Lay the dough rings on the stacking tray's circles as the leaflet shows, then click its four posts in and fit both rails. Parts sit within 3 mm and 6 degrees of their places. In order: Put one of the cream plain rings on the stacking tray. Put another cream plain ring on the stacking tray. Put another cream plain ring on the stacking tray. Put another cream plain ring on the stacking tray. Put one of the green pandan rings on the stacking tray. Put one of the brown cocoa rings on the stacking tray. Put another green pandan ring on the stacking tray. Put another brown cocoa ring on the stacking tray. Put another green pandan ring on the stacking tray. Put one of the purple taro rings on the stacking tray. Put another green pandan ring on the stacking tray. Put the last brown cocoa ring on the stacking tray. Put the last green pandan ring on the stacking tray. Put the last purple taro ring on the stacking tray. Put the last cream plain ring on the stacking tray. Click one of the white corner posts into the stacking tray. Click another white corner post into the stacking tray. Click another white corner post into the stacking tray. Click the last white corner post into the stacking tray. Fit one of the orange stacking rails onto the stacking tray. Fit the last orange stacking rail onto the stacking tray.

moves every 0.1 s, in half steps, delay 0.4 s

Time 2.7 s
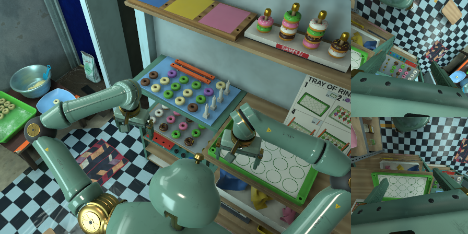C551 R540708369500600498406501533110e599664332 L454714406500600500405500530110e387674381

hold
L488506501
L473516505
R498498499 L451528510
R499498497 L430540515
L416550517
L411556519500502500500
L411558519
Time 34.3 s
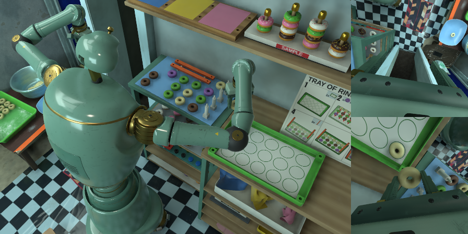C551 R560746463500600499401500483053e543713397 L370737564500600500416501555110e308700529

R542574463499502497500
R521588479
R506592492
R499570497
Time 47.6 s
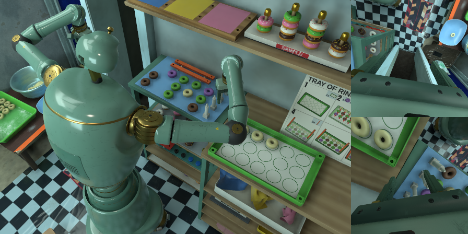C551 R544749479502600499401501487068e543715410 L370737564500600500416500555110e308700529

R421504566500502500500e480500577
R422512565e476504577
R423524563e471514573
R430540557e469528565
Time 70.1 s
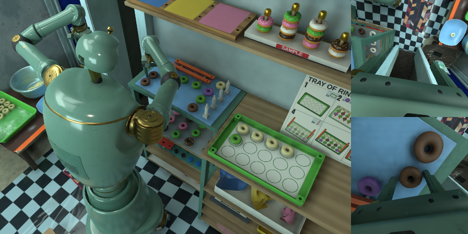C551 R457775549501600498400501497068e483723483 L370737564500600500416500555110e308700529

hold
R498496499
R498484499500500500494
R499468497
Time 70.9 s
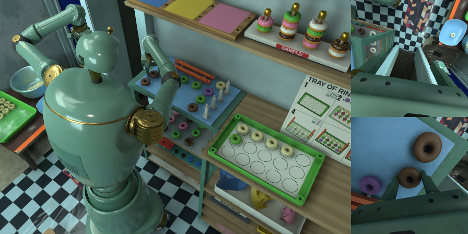C551 R457772549501600499400501497053e484721483 L370737564500600500416500555110e308700529

R512484488
hold
hold
hold
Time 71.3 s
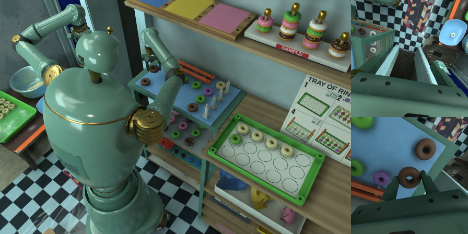C551 R460761546501600500400501497053e490716482 L370737564500600500416500555110e308700529

R514490485
R529478467
R549468448
R564462433
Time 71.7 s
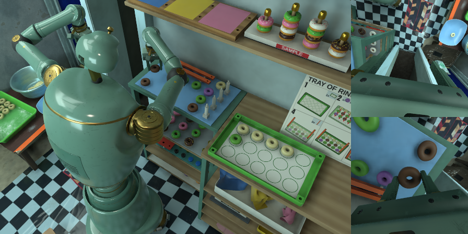C551 R460760546501600499400501497053e491716482 L370737564500600500416500555110e308700529

R570462425
R572466424e584482441
R573472422e578486435
R574476420497498501500e574486429
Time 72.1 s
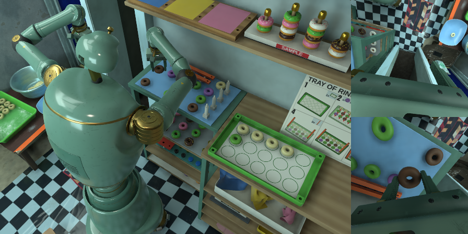C551 R470754536501600500400501497053e506713475 L370737564501600500416501555110e308700529

R573480418e568488424
R573486418e561490420
R573490418e557494414
R575496418e550500411
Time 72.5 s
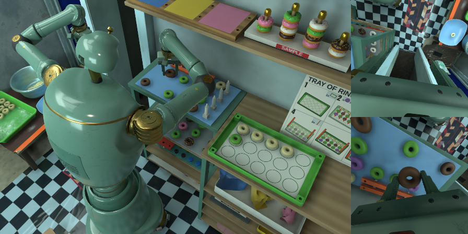C551 R484749521501600500400501497053e519711465 L370737564501600500416501555110e308700529

R574500420e543504407
R572500419e535504408
R574502420498498499500e529506407
R575502423e522506404
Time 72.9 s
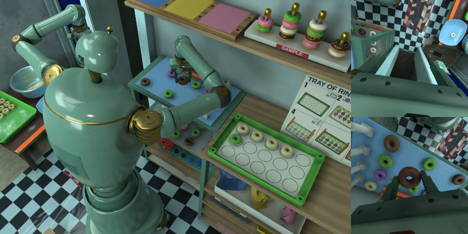C551 R502746502501600500400501496053e536710442 L370737564501600500416501555110e308700529

R575500418e514502402
R577496415e508500402
R577496415
R573498418
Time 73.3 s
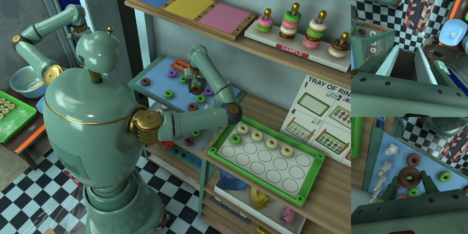C551 R518747485501600500400501495053e543712421 L370737564501600500416501555110e308700529

R574498420
R576500421
R577500424498498499500
R576500426
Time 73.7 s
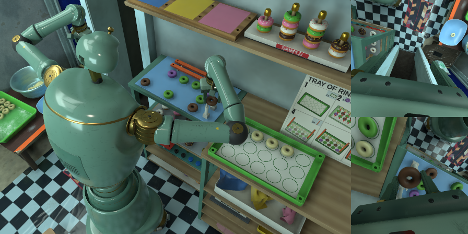C551 R534746467500600500400500495053e543711400 L370737564501600500416501555110e308700529

R574502420
R570508419
R570518420
R567528426
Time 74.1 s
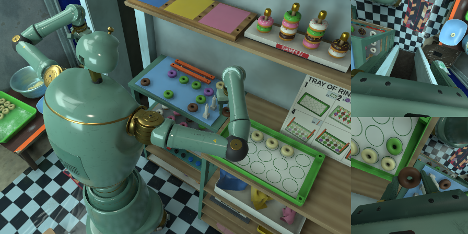C551 R551746451500600499400500494053e540709383 L370737564501600500416501555110e308700529

R553552441
R537574460
R519590478
R505592494
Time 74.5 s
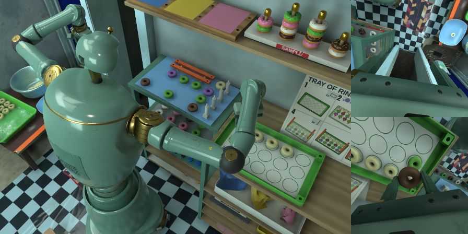C551 R566750434500600499400500494053e534706371 L370737564501600500416501555110e308700529

R500572500
R497544501
R496520500
hold
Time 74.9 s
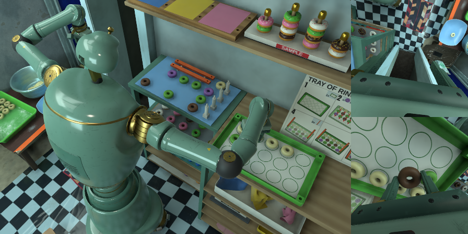C551 R572768428501600498400500494053e533706368 L370737564500600500416500555110e308700529

hold
hold
R503504499
R504506500500500500514
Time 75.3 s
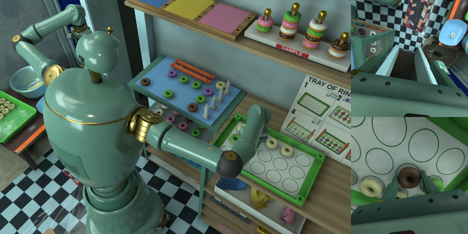C551 R571775428501600499400501494053e533706368 L370737564500600500416500555110e308700529

R504504500500500500511
hold
hold
R498496499
R498480499
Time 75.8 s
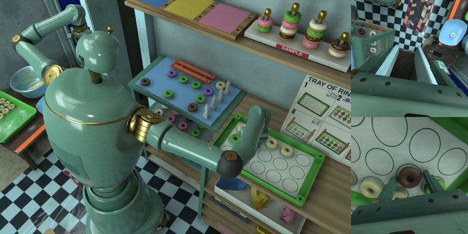C551 R572776428501600499400501494064e533707369 L370737564500600500416500555110e308700529

R500456500
R497426507
R486408520500500500504
R470414543
R457430566
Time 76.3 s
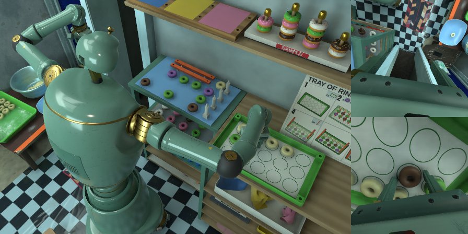C551 R572774428501600499400501494064e533706369 L370737564500600500416500555110e308700529

R449452578
R442468583
R439482586e527516573
R439494588
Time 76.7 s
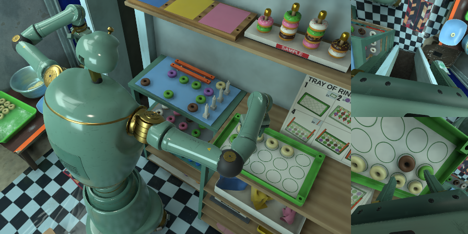C551 R568755435501600499400501494068e535707373 L370737564500600500416500555110e308700529

R439500588
R439504590502502501500
R439500590
R436498587
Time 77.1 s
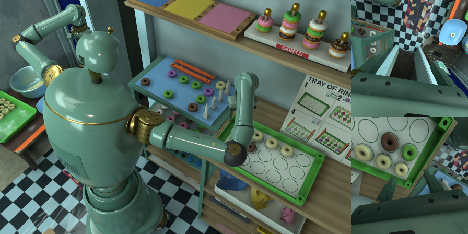C551 R557749451501600499400501494068e540711383 L370737564500600500416500555110e308700529

R438498588500500500500
R443498590
R443498590
R439500588502502501500
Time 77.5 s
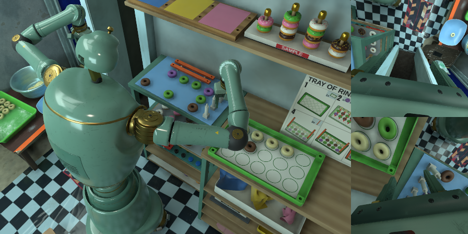C551 R542749473501600499400501495068e544713407 L370737564500600500416500555110e308700529

R439506586e475508592
R441510585e470512590
R442516588e463514586
R442518588e456514587
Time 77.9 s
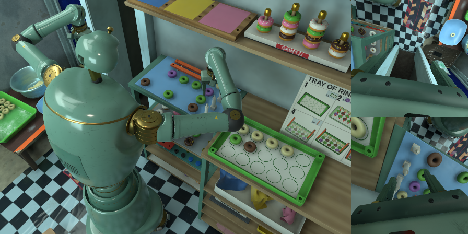C551 R529749492501600498400501496068e541712428 L370737564500600500416500555110e308700529

R440524587e448518584
R443530586e441520580
R446536585502502501500e435524575
R448540579
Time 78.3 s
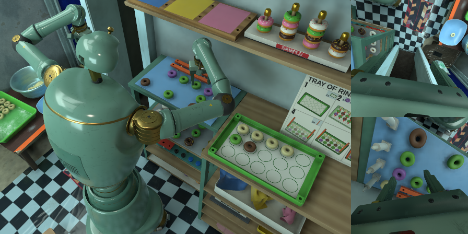C551 R516752511501600498400501496068e533714448 L370737564500600500416500555110e308700529

R461536563
R475524543
R488512521
R497504505503500499500
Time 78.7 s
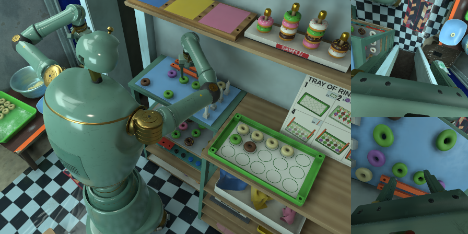C551 R504759530501600498400501497068e519718465 L370737564500600500416500555110e308700529

hold
hold
hold
hold
